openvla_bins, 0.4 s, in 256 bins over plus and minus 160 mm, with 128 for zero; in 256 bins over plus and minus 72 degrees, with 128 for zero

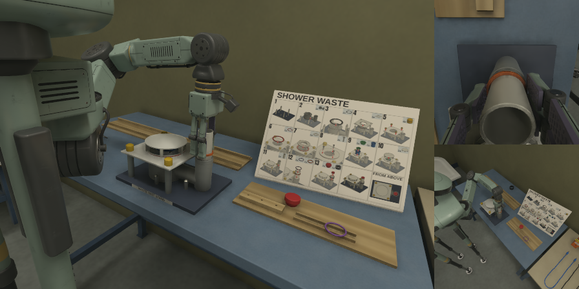R -34 6 678, -7 93 37, -52 28 -81, 46. Base. Camera 1252, 7 -93 -37

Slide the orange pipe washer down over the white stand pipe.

127 135 131 128 128 127 77 128 128 128
